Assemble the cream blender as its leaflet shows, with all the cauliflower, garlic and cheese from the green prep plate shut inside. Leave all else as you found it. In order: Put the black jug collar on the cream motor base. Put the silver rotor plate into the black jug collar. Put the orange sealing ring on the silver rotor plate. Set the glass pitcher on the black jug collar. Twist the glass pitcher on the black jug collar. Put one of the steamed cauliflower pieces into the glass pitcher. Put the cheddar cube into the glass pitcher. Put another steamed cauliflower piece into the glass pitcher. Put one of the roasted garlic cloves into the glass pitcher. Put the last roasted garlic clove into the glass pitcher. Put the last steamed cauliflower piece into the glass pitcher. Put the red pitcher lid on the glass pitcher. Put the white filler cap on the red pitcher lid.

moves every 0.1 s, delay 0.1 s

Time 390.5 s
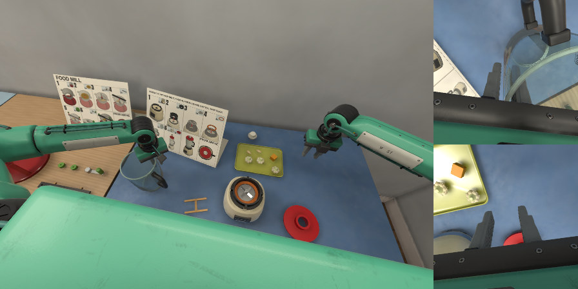C554 R596650346500600500597500476036e649582270 L436661341496600497416495446004e358580304 E512554

hold
hold
L500495498
L500491498
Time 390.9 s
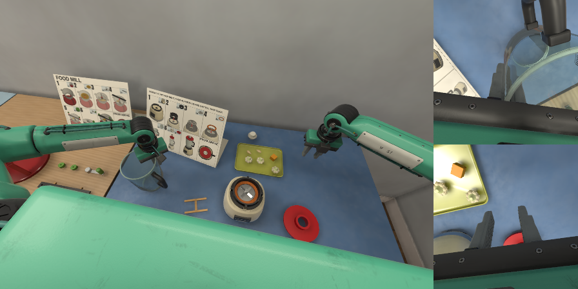C554 R596650345500600500597500476036e649582269 L436661341496600498416496446004e358579303 E512554

L500484499
L500479499
L501476499
L501477498
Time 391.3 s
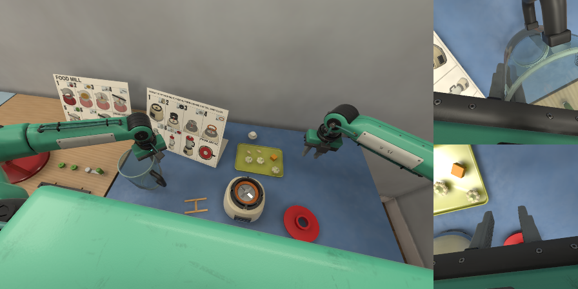C554 R596650345500600500597500476036e649582269 L436654341497600498416496446004e357577302 E512554

L500482499
L499488499
L500492498
L500495498
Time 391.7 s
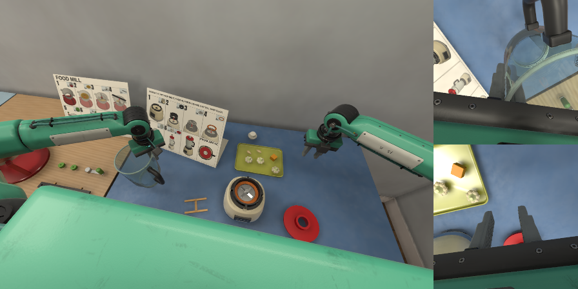C554 R596650345500600500597500476036e649582269 L437650341497600498416496446004e356576302 E512554

hold
L500497498498500502500
hold
hold
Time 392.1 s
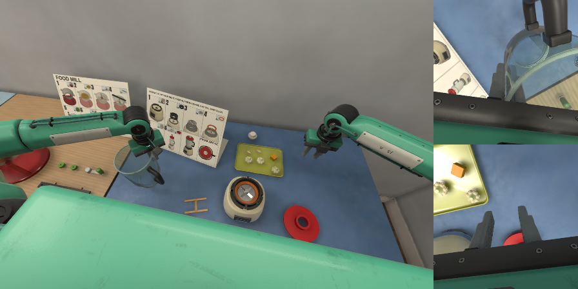C554 R596650345500600500597500476036e649582269 L437650341496600497416495446004e357576302 E512554

L500492499
L501487498
L502480498
L503474497
